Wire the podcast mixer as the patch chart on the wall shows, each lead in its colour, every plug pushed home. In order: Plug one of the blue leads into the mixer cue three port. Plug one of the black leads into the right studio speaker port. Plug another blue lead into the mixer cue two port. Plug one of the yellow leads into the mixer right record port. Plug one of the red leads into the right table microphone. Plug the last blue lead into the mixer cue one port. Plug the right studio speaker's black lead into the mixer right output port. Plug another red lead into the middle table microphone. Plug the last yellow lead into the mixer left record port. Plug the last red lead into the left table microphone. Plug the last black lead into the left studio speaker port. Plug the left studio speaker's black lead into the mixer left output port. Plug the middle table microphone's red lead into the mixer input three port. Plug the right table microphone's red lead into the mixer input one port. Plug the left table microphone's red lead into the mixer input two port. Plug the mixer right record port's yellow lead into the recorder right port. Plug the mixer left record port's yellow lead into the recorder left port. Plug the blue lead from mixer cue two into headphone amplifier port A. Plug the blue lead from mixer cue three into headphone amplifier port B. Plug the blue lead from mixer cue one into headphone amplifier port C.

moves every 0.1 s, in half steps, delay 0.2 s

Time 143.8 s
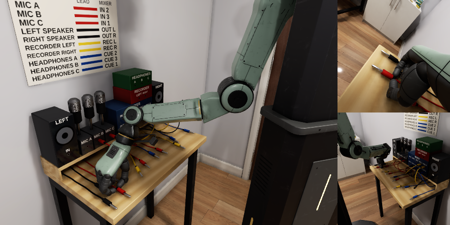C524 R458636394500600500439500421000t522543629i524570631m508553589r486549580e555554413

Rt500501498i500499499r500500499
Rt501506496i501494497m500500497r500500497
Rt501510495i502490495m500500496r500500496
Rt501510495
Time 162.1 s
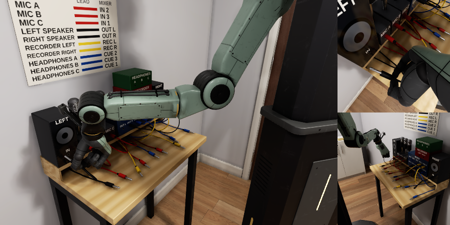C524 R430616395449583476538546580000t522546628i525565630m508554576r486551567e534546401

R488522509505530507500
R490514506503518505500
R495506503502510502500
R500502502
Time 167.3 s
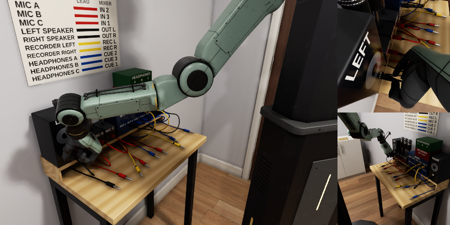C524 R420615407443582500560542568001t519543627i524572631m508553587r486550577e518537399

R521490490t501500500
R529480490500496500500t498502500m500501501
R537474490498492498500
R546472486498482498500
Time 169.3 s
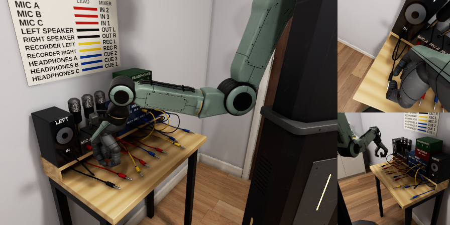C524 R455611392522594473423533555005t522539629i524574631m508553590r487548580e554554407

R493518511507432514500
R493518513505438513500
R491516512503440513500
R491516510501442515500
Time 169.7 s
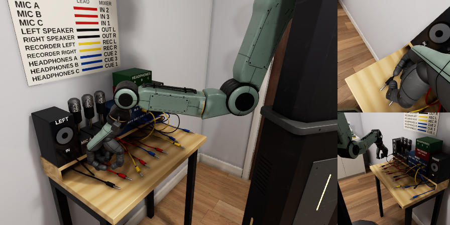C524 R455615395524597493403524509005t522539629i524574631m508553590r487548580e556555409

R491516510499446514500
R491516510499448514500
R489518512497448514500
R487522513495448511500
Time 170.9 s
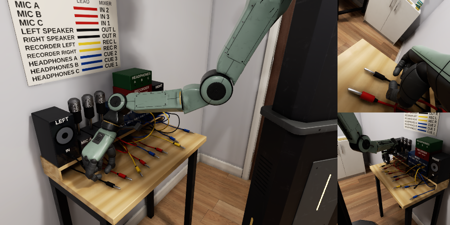C524 R445629403500600500444500417005t522539629i524574631m508553590r487548580e540550417

hold
R503508495500496500500
R508516492500492500500
R510526490500490500500
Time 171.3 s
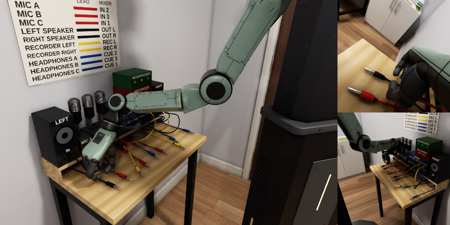C524 R445629403500600500444500417005t522539629i524574631m508553590r487548580e540549417

R510530490500490500500
R506524493
R502516498
Rr500501500
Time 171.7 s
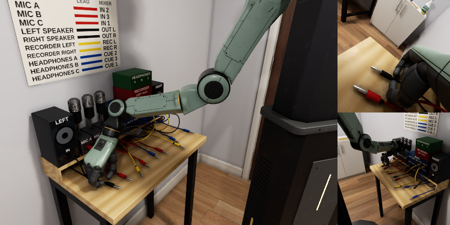C524 R447635401500600500450500413005t522539629i524574631m508553590r487548580e538549417

R500502500
hold
hold
hold
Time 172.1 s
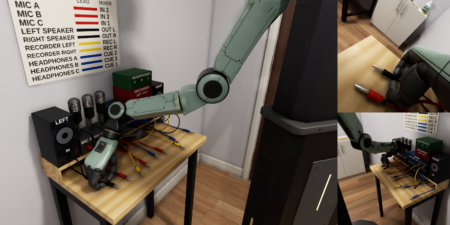C524 R447636401500600500450500413005t522539629i524574630m508553590r487549580e537548417

Rt500503499i500497500
Rt500505499i500495500
Rt500504500r500499500
Rt500503500i500495500
Rt500503500i500495500
Rt500498500i500499500
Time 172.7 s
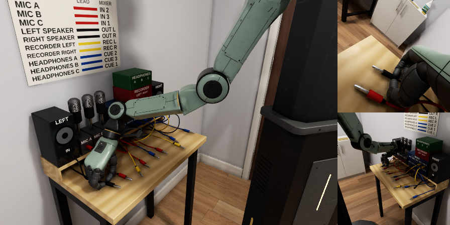C524 R447636401500600500450500413000t522543628i524570631m508553590r487549580e537548417

Rt501502498i501497498m500500499r500500499
Rt501506497i501494497m500499496r500500497
Rt501509496i501492496r500500496
Ri501493497m500500496
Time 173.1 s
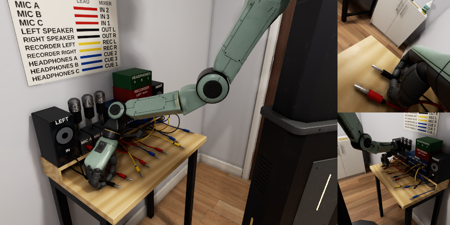C524 R447636401500600500450500413000t522543628i525567631m508553590r487548580e537548417

Rt501506498i501495498m500500496r500500496
Rt501503499i501497499m500500496
Rm500500496r500500497
Rm500500496r500501497
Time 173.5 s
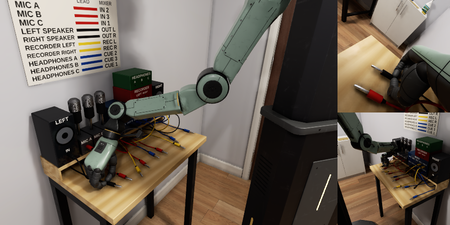C524 R447636401500600500450500413000t522546628i525565630m508552585r487548575e537548417

Rm500500496r500501497
R502498500
R504492499502502500500m500501497r500501497
R510484492502508498500
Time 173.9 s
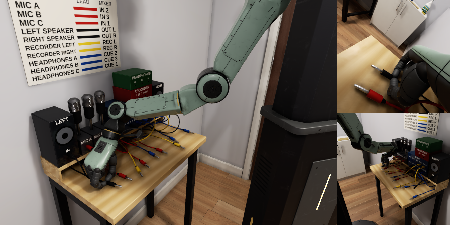C524 R447636401500600500450500413000t522545628i525566630m508552579r487549571e537548417

R522474486505520495500t500503499m500501499r500502499
R528466484507532495500m500501501r500501501
R532466485508542494500m500500502
R531468489506548491500m500500503r500500502
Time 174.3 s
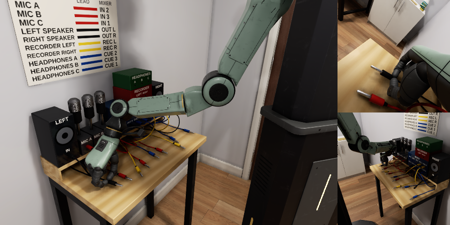C524 R450633400502600502444503417000t522545628i525566630m508553577r486550568e543551416

R526472496506554491500r500499502
R522476501504556491500m500500503r500499502
R518478504500558490500r500499502
R513480507500560492500m500499502r500500502
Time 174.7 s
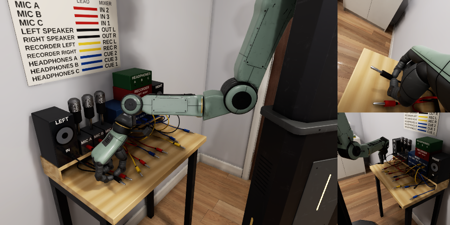C524 R457626397509599505418510443000t522545628i525566630m508553579r486550570e558555412

R510480509499560494500t501504498
R510480510497560493500i500496498
R510480510495562493500t501505498
R512478511495564493500i501495498m500501499r500500499
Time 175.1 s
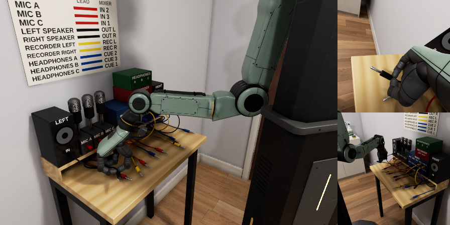C524 R460621399516599499402516485000t522546628i525565630m508552582r486550573e565556411

R512480511495566493500t501506497i501494497m500501498r500500498
R512482517494568492500t501507497
R515482524489570493500i501493496m500500498r500501498
R517484533487570495500
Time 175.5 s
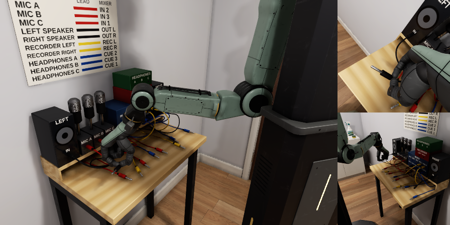C524 R463616401517597486408521532000t522546628i525565630m508553581r486550572e568556410

R518484539485570494500t502508496i502492496m500500498r500501498
R519486543484570496500
R520490546484570498500t501509495i501491495m500501497r500501498
R520492548483570502500
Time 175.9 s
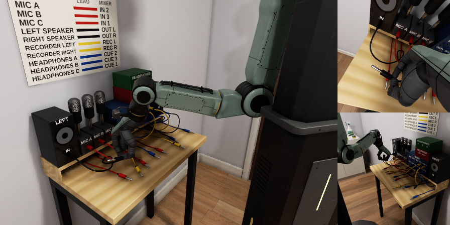C524 R466612407508595469438530573000t522546628i525565630m508553579r486551570e569557410

R517492549483572504500
R516494555484572507500
R514498563488570509500
R512506574491570510500
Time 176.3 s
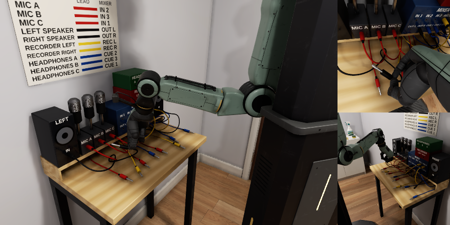C524 R469610417485589457483540590000t522546628i525565631m508554576r486552568e572557411

R507514586495570513500
R501522584499564512500
R495530577504556511500
R488534563506546512500
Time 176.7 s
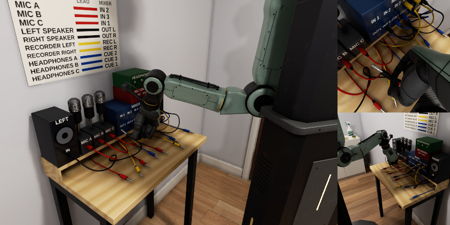C524 R470610434456583466527548583000t522546628i525565631m508554576r486552568e575557411

R483536547506538510500
R480536532506530508500
R479534522507522506500
R485526513505516503500
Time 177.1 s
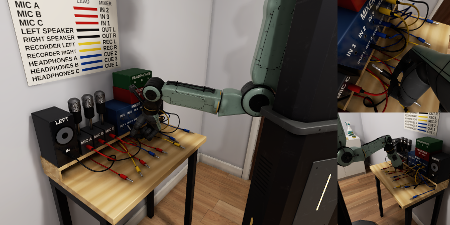C524 R468617449440579487552550569000t522546628i525565631m508554576r486552568e572557412

R490516508503512503500
R497508503t501508496i501493496r500500499
Rt501505498i501496498m500500499
R500500500t501504498
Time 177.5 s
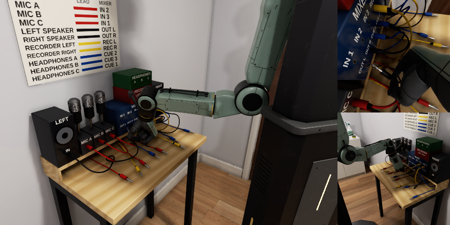C524 R464623453437577498559550563000t522546628i525565630m508554576r486552568e567556413

hold
hold
Rm500500501
hold
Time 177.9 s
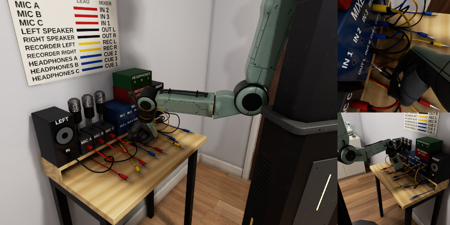C524 R464624453436577499559550563000t522546628i525565631m508554575r486552567e567556413

hold
hold
R496502499
R492504498500498498500
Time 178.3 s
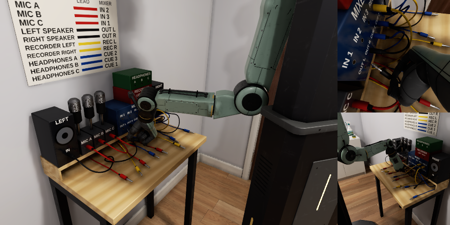C524 R464624453436577499559550563000t522546628i525565631m508554576r486552567e567556413

R486506497498496498500
R484504498
R487502501
R491502504500498498500
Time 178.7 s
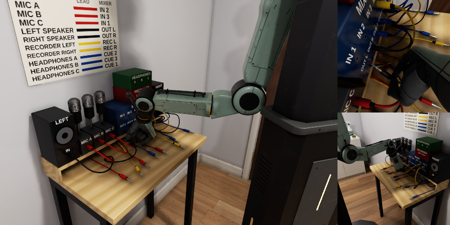C524 R461625453437578497559550564000t522546628i525565631m508554576r486552567e565556413

R490500506
R490498508500500500500
R492498508
R494498509500500498500
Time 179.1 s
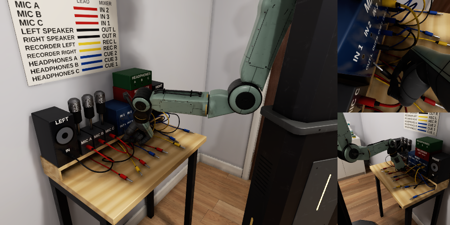C524 R459625454438578497558549565000t522546628i525565631m508554576r486552567e562556414

R500490508501498494500
R504482509504496491500t502505498i501495497
R506478512505496489500t502506497i501494497
R506478510505496489500t502507497i501493496
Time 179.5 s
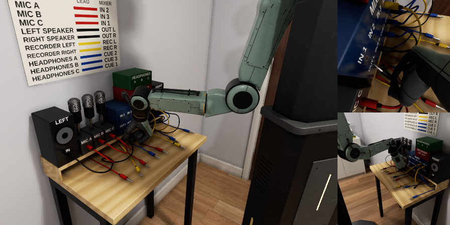C524 R459624455440580496559547565000t521546628i525565631m508554576r486552567e561556415

R506478510505496487500t502509496i501492496
R506476512505496487500t503510495i502491495
R504476511505496487500
R504478511505496487500t503510494i502490494
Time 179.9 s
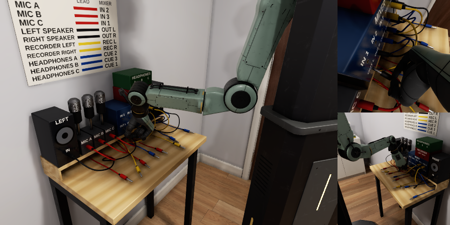C524 R462620456449586497561539569000t520546629i525565631m508554576r486552567e559555415

R502482511504496491500
R503488507502498492500
R503492505
hold
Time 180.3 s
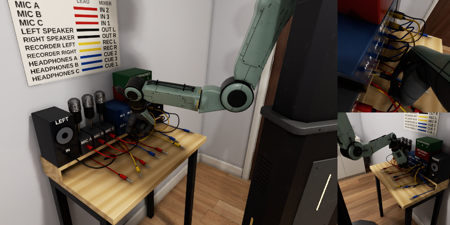C524 R464617458456590498562532571000t521546629i525565631m508554576r486552567e557555415

hold
hold
R498498502507500497500
R493498505516500493500
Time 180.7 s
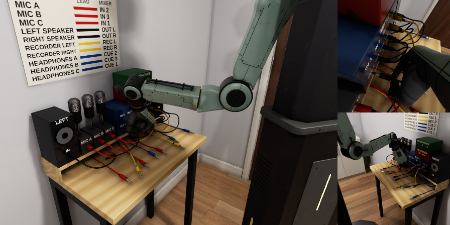C524 R464616458457590498563531571000t520546629i525565631m508554576r486552567e556554416

R487498505523502491500
R482496508525502489500
R477496511522502495500
R476498513515502499500
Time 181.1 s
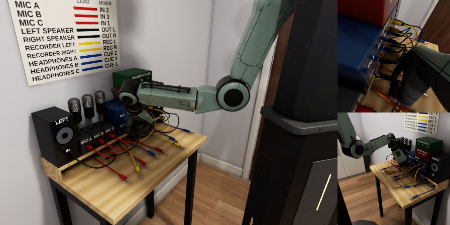C524 R463616459462592510565518574000t520546629i525565631m508554576r486552567e553554415

R472496516510500502500
R469496520507498504500
R473498518505498505500
R476498517
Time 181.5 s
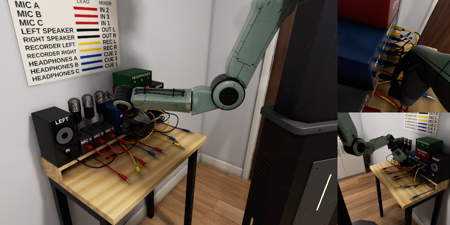C524 R460616461464591520566510574000t520546629i525565631m508554576r486552567e548552414

R476496515
R476496515500498502500
hold
hold
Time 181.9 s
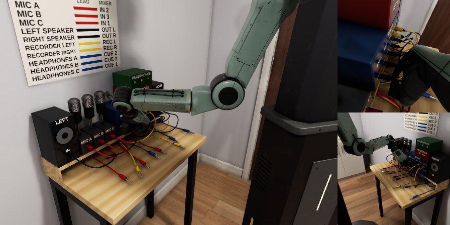C524 R460616462463590522566509574000t520546629i525565631m508554576r486552567e547552414

R478496514t504509495i502492495m500500501r500499501
R483496511t503503498i501498498m500501504r500498505
R488496508t502496499i499506499m500497508r500499506
R493494505t502494500i499508500m500496509r500497509
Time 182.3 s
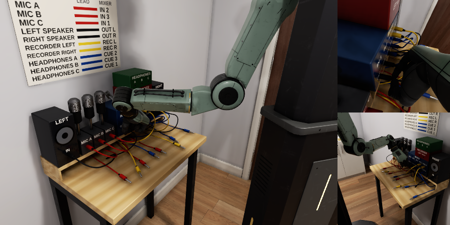C524 R460616462463590521566509575000t520546629i525565630m508554577r486551568e547552414

R498494500t502493500i499509501m500499509r500498508
R505498495t503494501r500499506
R512498492i499504501m500501502r500500503
R519494490t500500501m500500502
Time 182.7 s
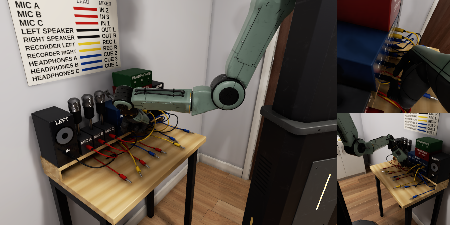C524 R459615462462590521565510575003t522540628i524573630m508551587r487548578e548553414

R521484488m500500501
R524476487
R529474482495492503500i500499500
R534474475489482504500i500498500
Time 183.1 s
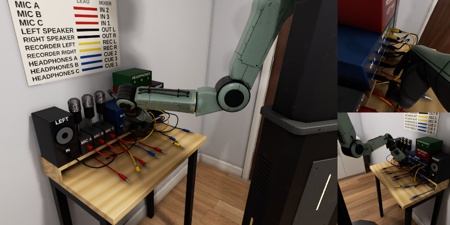C524 R463613459462590521565510575006t523539629i524575631m508552590r487548580e552554413

R542476471481470504500
R546480468476458505500
R544486467475448502500
R538494470476442497500
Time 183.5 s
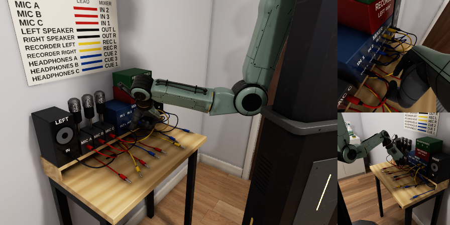C524 R471607453457590504551520584005t523539629i524574631m508552590r487548580e566556412

R527500473483438492500
R519504478490436490500
R515506479496434489500
R513508480501432488500
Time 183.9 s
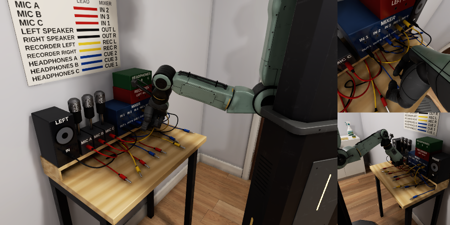C524 R479606445467590472511533594005t523539629i524574631m508552590r487548580e581557410

R513508478503432486500
R511510478503432486500
R509510477505432489500
R509508477506432491500
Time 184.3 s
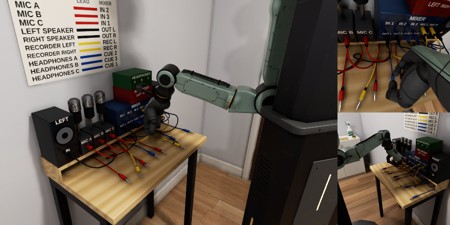C524 R483608439494592462466534588005t523539629i524574631m508552590r487548580e583557409

R509508479508432492500
R504510482511430496500
R497516487512430503500
R492520490511432507500
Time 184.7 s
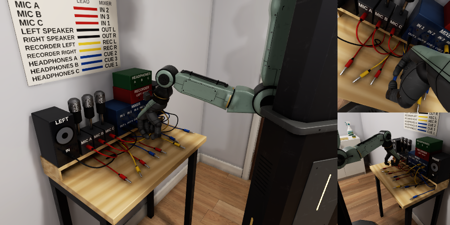C524 R486610435519594471428533561005t523539629i524574631m508552590r487548580e581557410

R487522495510436510500
R484524498509438514500
R482524498506440518500
R482524498502442517500
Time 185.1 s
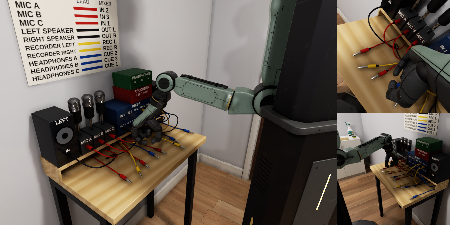C524 R484615434523597491405525519005t523539629i524574631m508552590r487548580e581557410

R482524500500442516500
R479524503498444518500
R474526506496444516500
R471528510497446514500
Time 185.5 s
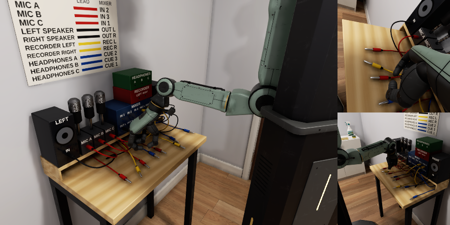C524 R480621434512599501404512475005t523539629i524574631m508552590r487548580e579557410

R471530512495452511500
R477526511494464509500
R484518509497476505500
R491508504500488502500
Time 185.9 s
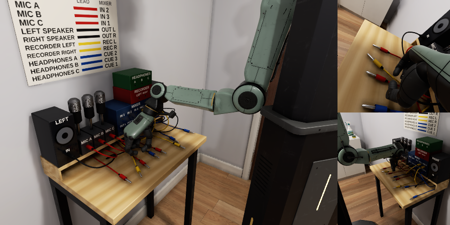C524 R473627436502600501420502440005t523539629i524574631m508552590r487548580e569556416

hold
hold
hold
hold
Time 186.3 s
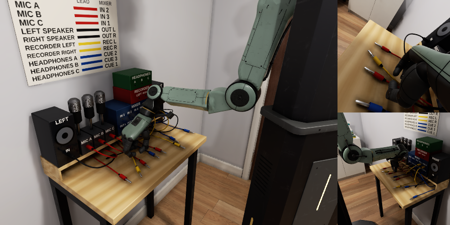C524 R471629437500600500425500434005t523539629i524574631m508552590r487548580e564556419

R505508497494498507500
R510516494489498512500
R512524492487498513500
R510528494489498512500
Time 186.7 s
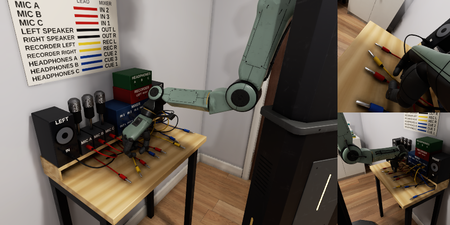C524 R472630436497600497426496433005t523539629i524574631m508552590r487548580e564556419

R507526497494500507500
R502518498
R500510500
hold
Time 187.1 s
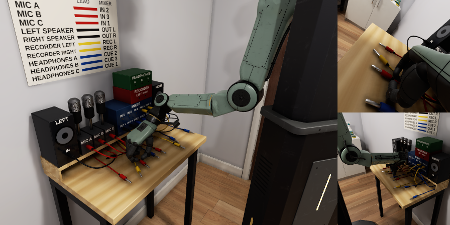C524 R473635435490599491427486433005t523539629i524574631m508552590r487548580e565556419

hold
hold
Rt499499500
Rt500502500i501496500
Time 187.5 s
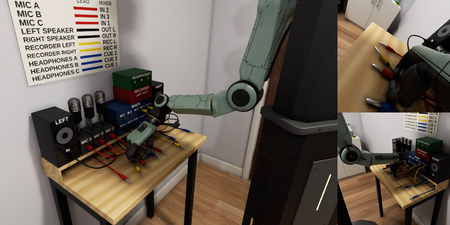C524 R473636435490599491427486433005t523539629i524574631m508552590r487548580e565556419

Rt500504500i501495500
Rt500504500i501495500
Rt500504500i500495500
Rt500503500i500495500
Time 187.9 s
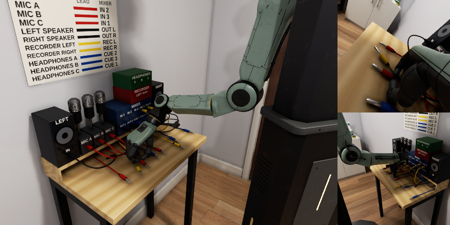C524 R473636435490599491427487433000t522542629i525570631m508552590r487548580e565556419

Rt500503500i501495500
Rt500500499i500498499
Rt500504498i501494497m500500498r500500498
Rt501508496i502491495m500499496r500500496
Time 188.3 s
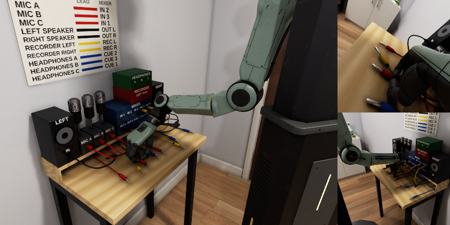C524 R473636435490599491427487433000t522544629i525566632m508552590r487548580e565556419

Rt501510495i502490494
Rm500500496r500500496
Ri501491495m500500496r500500497
Rm500500496r500500497
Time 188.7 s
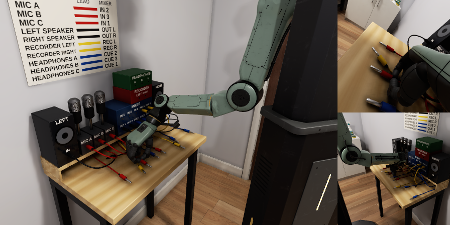C524 R473636435490599491427487433000t522545628i525564630m508551586r487548576e565556419

Rm500500496r500501497
Rt501509496m500500496r500501497
R500496498
R502490498m500500497r500501497
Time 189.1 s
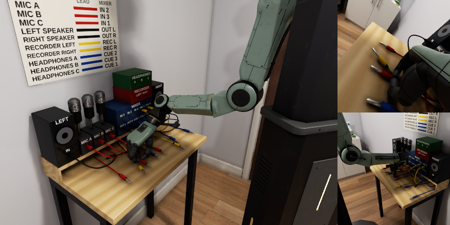C524 R473636435490599491427487433000t522545628i525564630m508552581r487549572e565556419

R505482497503508497500
R507474495509518490500m500501498r500501498
R510470494510528484500m500502498r500501498
R509470498510538482500
